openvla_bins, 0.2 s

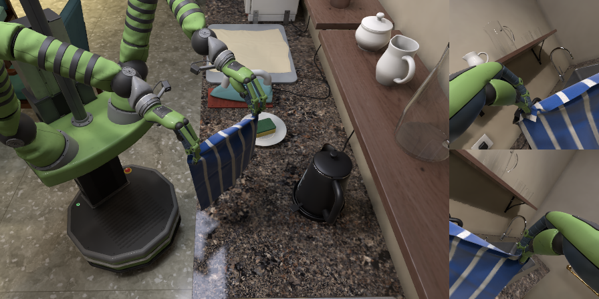R -81 18 823, 41 84 36, 59 6 -81, 0, tips 10 38 145, 23 40 144, 9 51 148. L 85 -110 935, 40 84 36, -59 -6 80, 0, tips 13 -36 146, 22 -45 142, 6 -48 143. Camera 991, 1 -65 -76

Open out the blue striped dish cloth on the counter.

128 128 128 128 128 128 0 128 128 128 128 128 128 128 128 128 128 128 128 128 128 128 0 128 128 128 128 128 128 128 128 128
